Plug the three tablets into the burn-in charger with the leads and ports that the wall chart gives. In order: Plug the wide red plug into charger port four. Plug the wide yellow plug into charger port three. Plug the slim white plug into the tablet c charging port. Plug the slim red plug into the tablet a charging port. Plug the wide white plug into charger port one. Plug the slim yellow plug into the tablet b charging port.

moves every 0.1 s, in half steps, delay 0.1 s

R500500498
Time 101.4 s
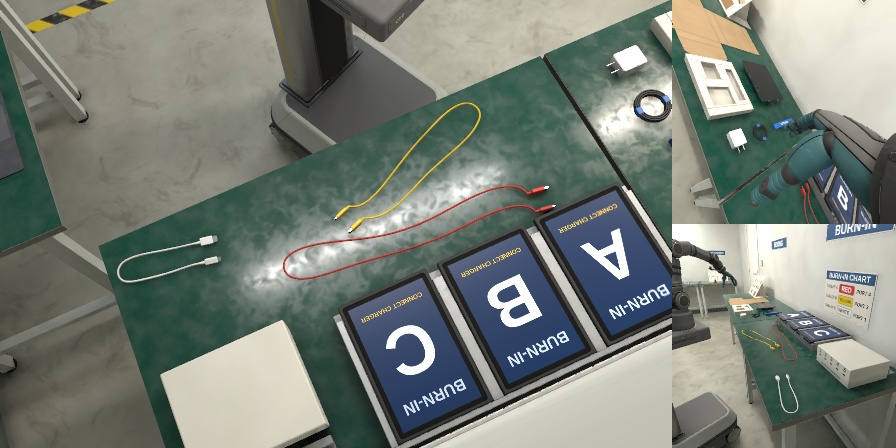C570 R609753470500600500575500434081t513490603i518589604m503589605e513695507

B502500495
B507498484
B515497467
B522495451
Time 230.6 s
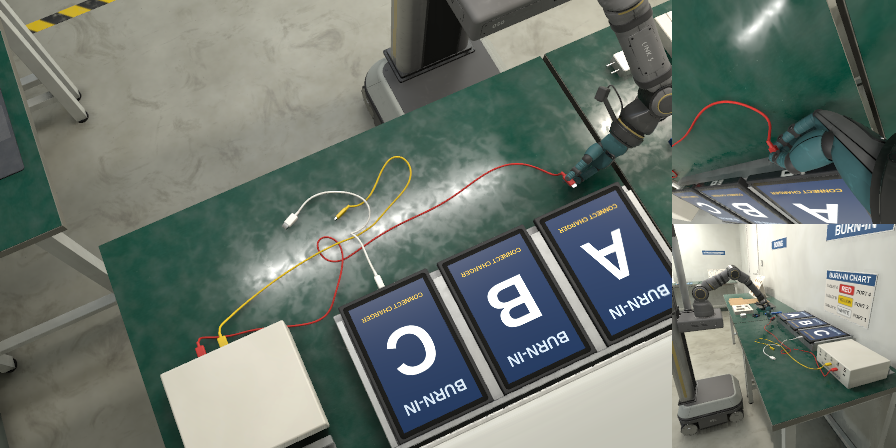C570 R598812386419508443510599499001t515533604i518547606m507545604e593731453

R497502476537516524500
R499502478527512517500
R503502478
R503500484
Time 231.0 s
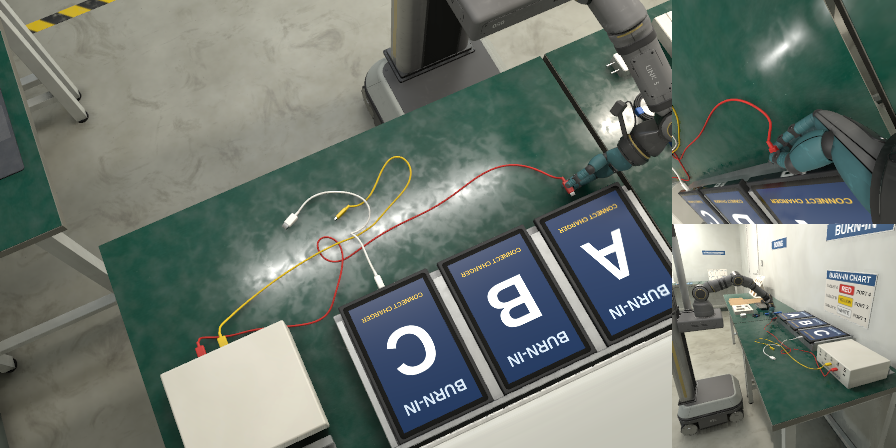C570 R598812383414508450501599515001t514533604i518546606m507545604e596741450

hold
hold
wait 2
R500498496
R500496492t500529484i499486494m497487493
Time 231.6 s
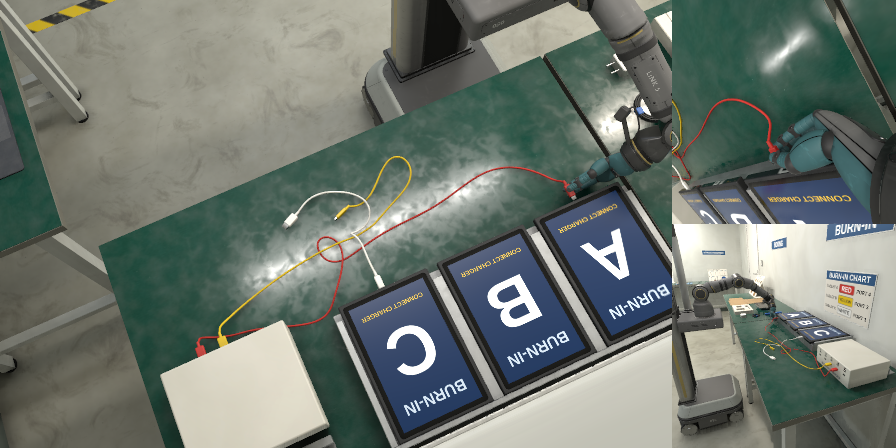C570 R598812382414508450500599516001t514533604i518546606m507545604e596743450

R501496488
R503498488i498488495
R503500490i497493497
R502500492
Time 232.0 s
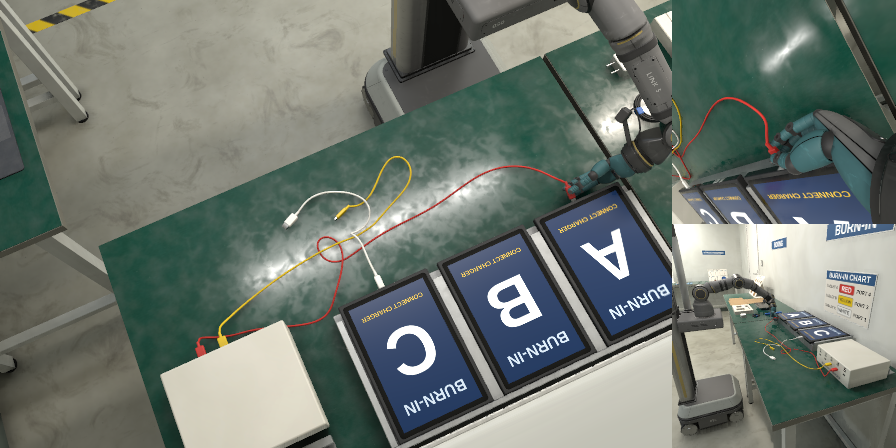C570 R598812381414508450500599516001t512533604i522546605m506547605e597745449

Rt503528485i497490496m498484491
R502500494500498500500
hold
Rt502526486i496488495m500485492
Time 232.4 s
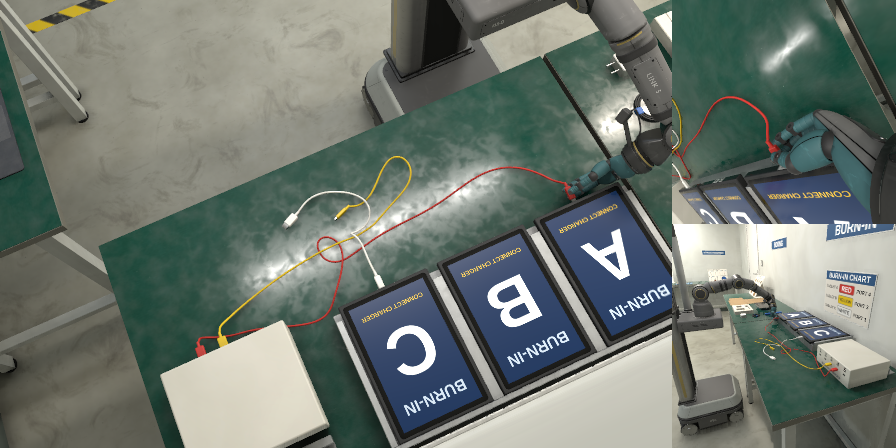C570 R598812380414508450500599516001t514535603i522548606m504548605e597745449

hold
R500498496m501486493
R498498502t501526486i495487494m504489494
R493498510500500500500
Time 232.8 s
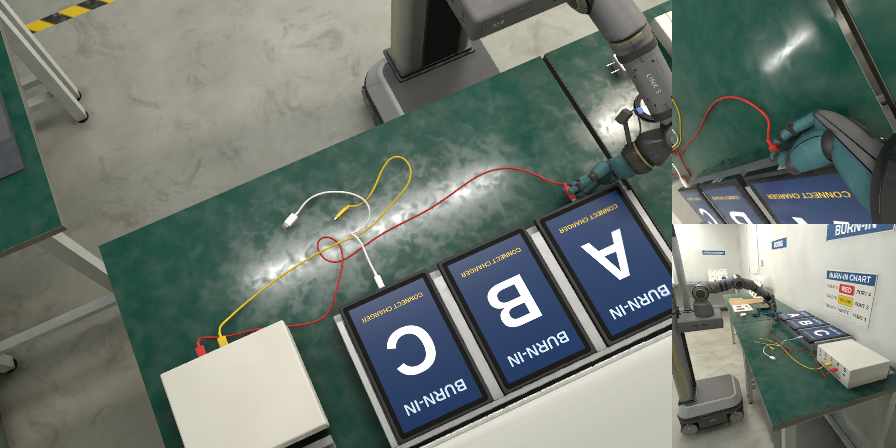C570 R598812380414508450499599516000t515535603i523549606m500547605e597745449

R493498512t499525487i495485494m504489494
Ri496483494m501486493
Ri496483493m500485492
hold
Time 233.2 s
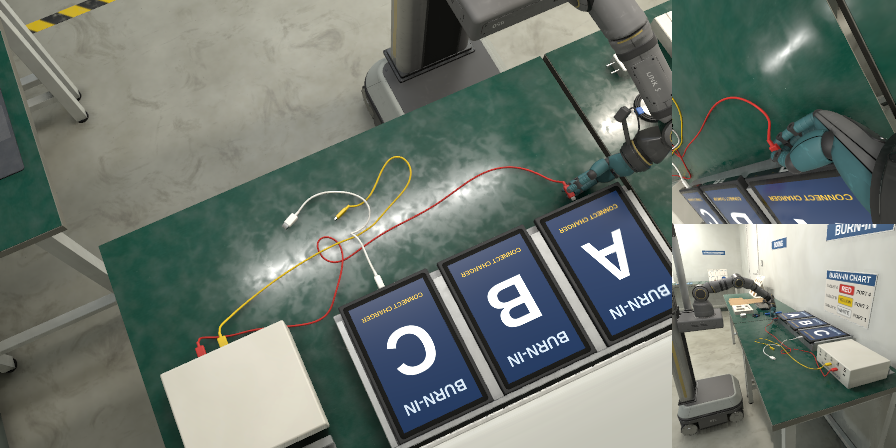C570 R598812382414507450499599516000t513535603i521548606m502548606e596743450

Ri496485493m503486492
Ri497484493m500485492
R498500500500500498500
R498498500499500490500
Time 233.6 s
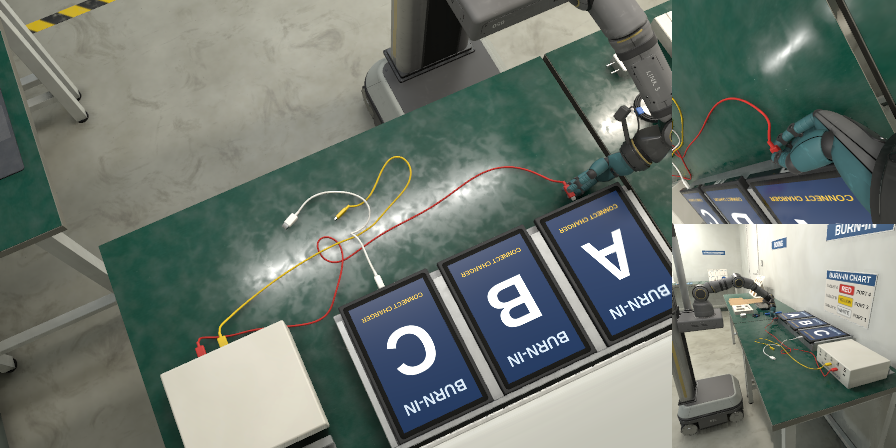C570 R598812382414508450499599516001t512535603i519548606m504548606e596743450

R498496500499500480500i498482492m498484491
R498494498497500472500m496483489
R498492498498500470500i498485493m496482489
R498494498497502476500t505526486i496493497
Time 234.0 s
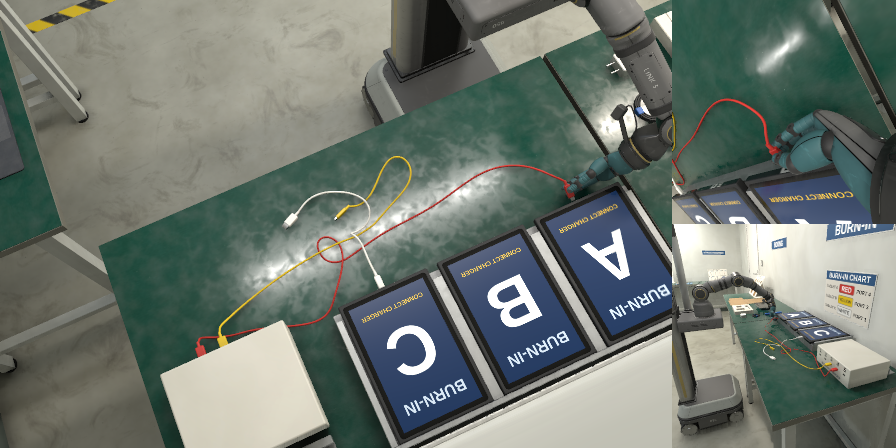C570 R598812382415515450508598515000t509534604i523543604m507548606e593738450

Ri497498499
Rt509526486i497496498
R500498500500500498500i497492497
Rt508525487i497489495
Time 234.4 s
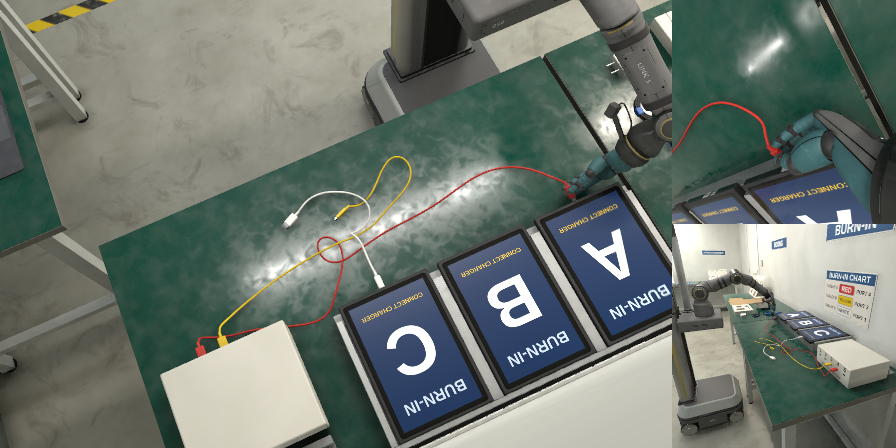C570 R598812382416522450517598514000t509535603i521546605m506549606e591736450

Ri497487494
hold
hold
Rt507525487i495489496
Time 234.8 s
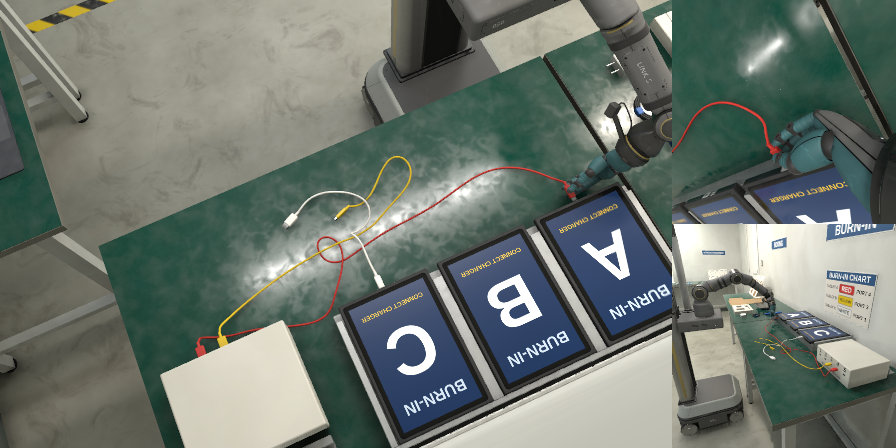C570 R598812382416522450517598514000t510535603i523546605m506548606e591736450

R498500498498500500500
R498500500490500493500
R498500500483502487500t507525487i496487494e486476505
R496498500475504481500
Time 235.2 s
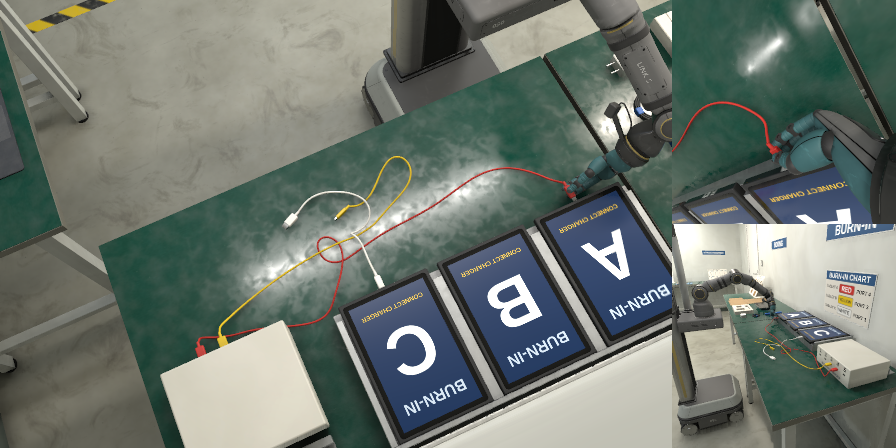C570 R598812381416522450518598512001t511535603i521547606m506548606e590734450

R496498500473504479500
R498498500479502483500
R498498500487502489500
R498500502t508525486
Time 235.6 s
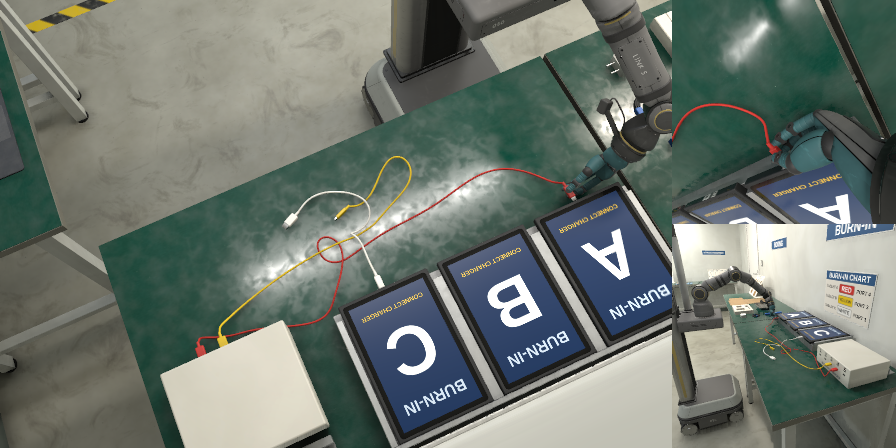C570 R597811381418523448527596500000t512534603i522547606m506548606e588730452

hold
hold
R500500500
R500500500502500502500
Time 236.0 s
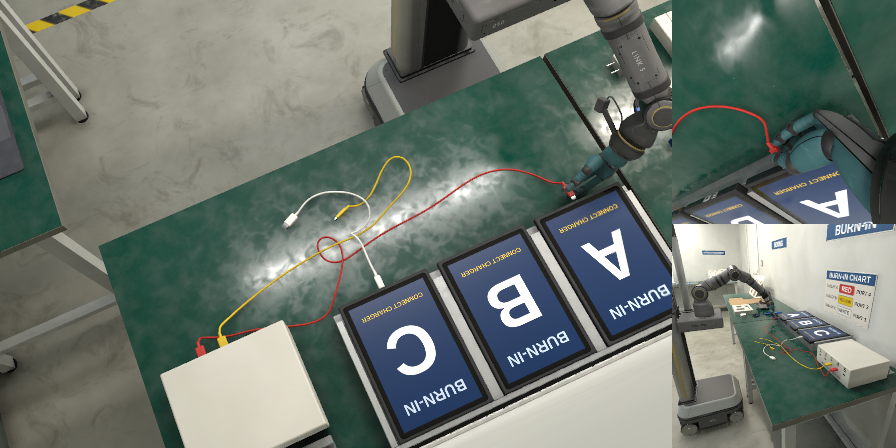C570 R597812382418523448528596498001t513534604i523547606m506547605e588729452

R500500500507498510500
R502500500515496517500
R502500500515498517500
R502500500511498511500t507526487i494486494
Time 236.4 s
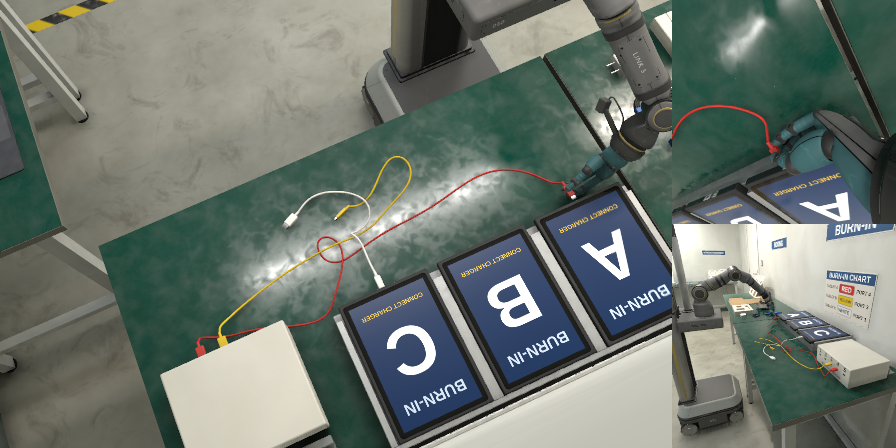C570 R597811382417521448524597502001t513534604i523547606m506547605e589732451

hold
hold
Rt505526486i497482492m498486491
Rt500524487i498481491m499490493
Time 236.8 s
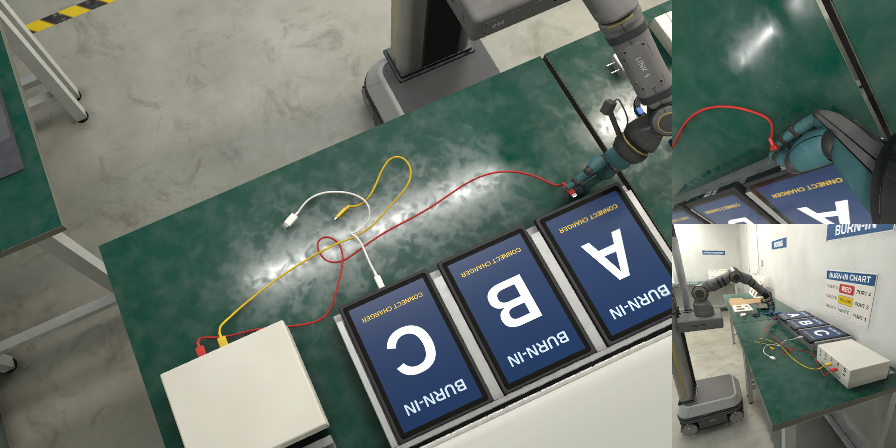C570 R598812382417520449520598506000t521537603i518548606m505540602e590733451

Rt494520489m499496498
Rt490521489i495483492m500499500
R498500500502498502500t489522488m500501501
R498500500510492509500t488522488m501502501
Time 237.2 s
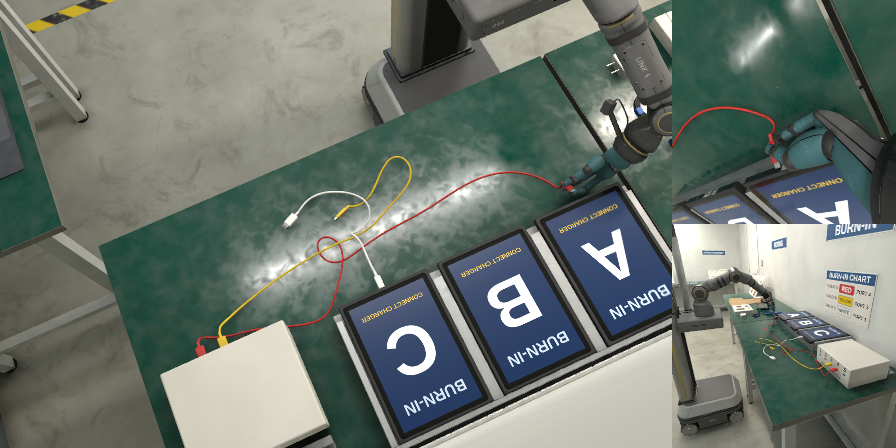C570 R598812382417520449520598506000t525537603i522548606m504538601e590733451

R498502500521484515500i494483492m500498498
R500502500529478522500t488523488m500495497
R500502498533474526500i494485493m500490494
R500502500535474528500i493487494
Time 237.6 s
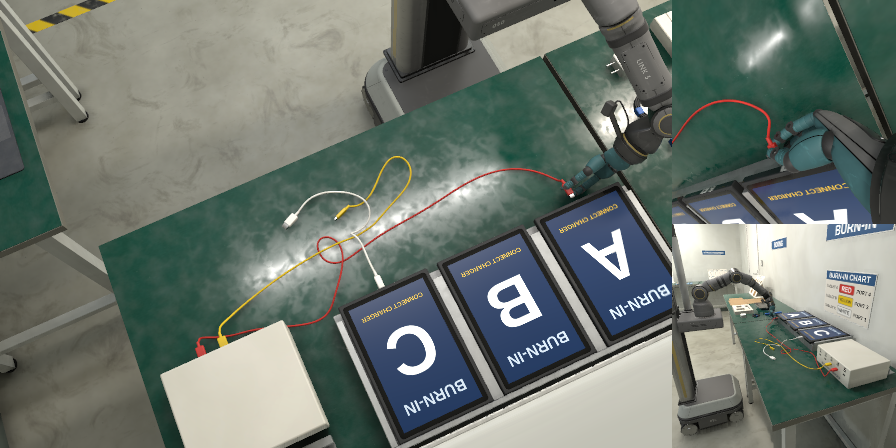C570 R598812381419520444512598516000t517534604i524546605m504546605e591735450

R500502500537472528500t498525487i494489496
R500502500537472528500i495487495
R500502500535474526500i496485494
R500502500525480519500
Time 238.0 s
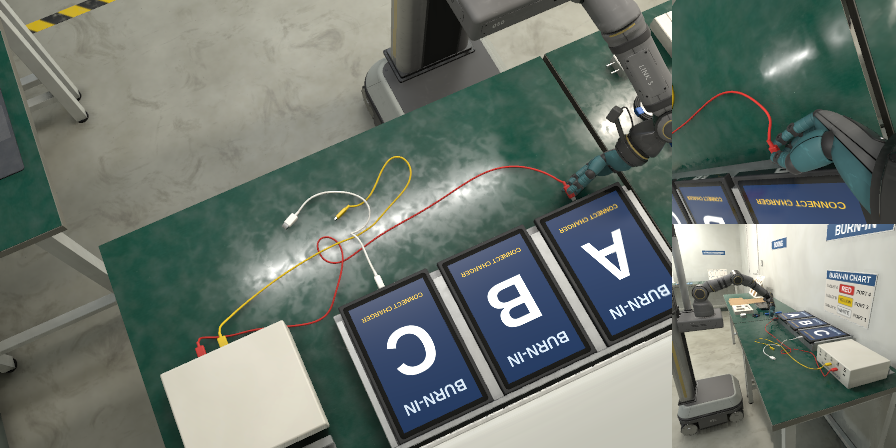C570 R598812381425519437495594535000t513534604i520547606m502546605e592739449

R500502500515488513500t499525487i497483492
hold
hold
Ri494490495m502486492
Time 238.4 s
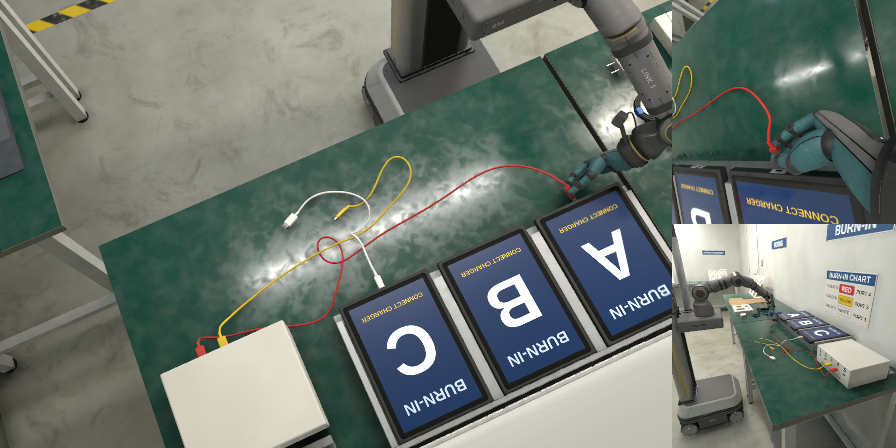C570 R598813381428520433486590542000t511533604i524544605m502547605e593740449

Rt503527486i494493497m502484491
hold
Rt505526487i496488494
Ri497486493
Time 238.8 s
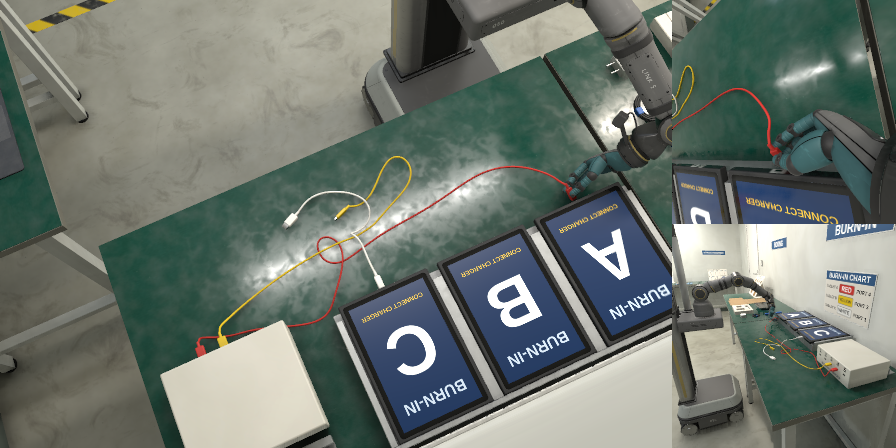C570 R598813381428520433485589542001t509534603i520546606m502548605e593740449

R498498502t504523489m502486492
R496498506t503520492i498490496m502488494
R493498512498502498500t503517493i496494497m502489494
R493498512490506493500t503516494i496496498m503491495
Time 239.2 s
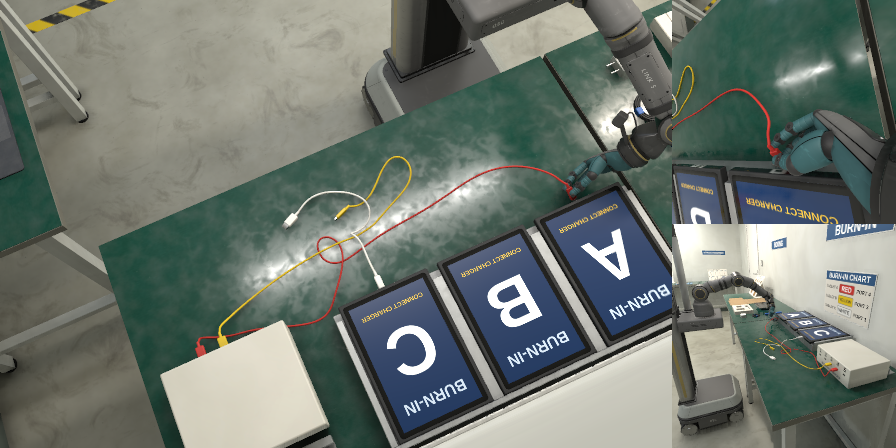C570 R598813382428520433485589542001t509532604i522544605m503548605e593739449

R494498508479510487500t503514495
R496498504471514480500t503513496i498494498m500491496
R498498502465516478500t503512496m500492497e486472507
R498498502463518476500t503512496m500493497
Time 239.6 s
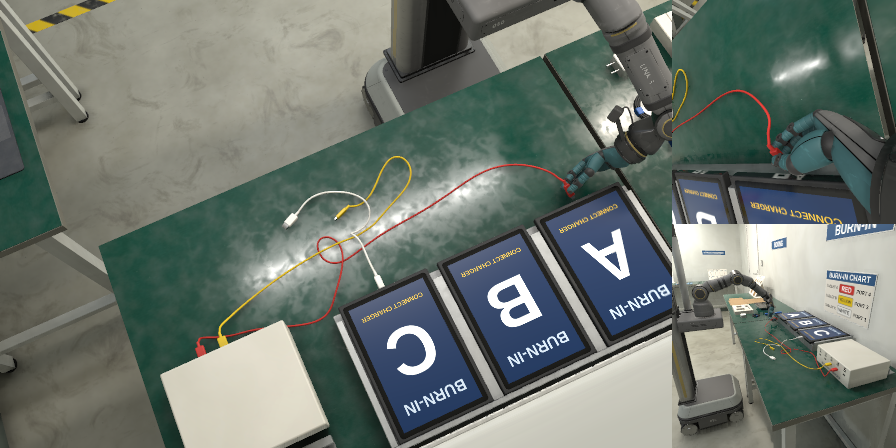C570 R597812383426518435493594534002t510532604i521546605m504547605e592736450

R500498502463518476500t503512496i498494498
R500498502463518476500
R500498502465516476500
R500498502473512483500t503512496
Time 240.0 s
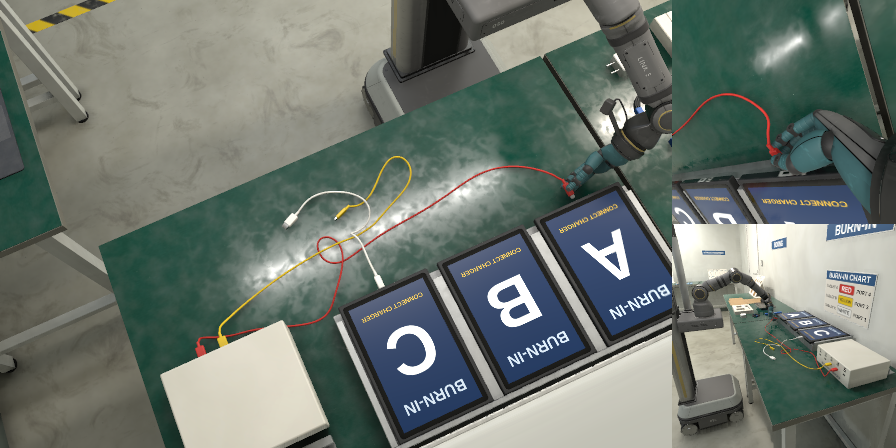C570 R597812383422515439507599515002t511532604i520546605m505547605e591732452

hold
hold
hold
hold
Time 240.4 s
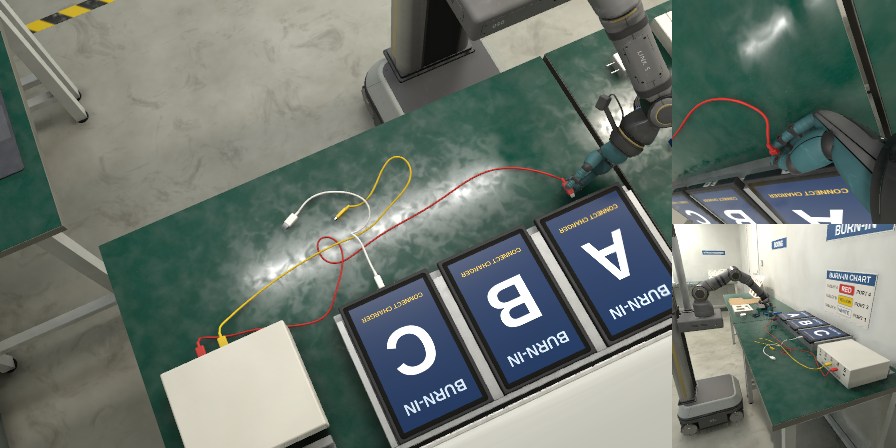C570 R597812383421514441513599505002t511532604i520546605m505547605e591731452

hold
R500500496492502502500
R501502490486506505500t504512496
R503502488484506505500
R503502490
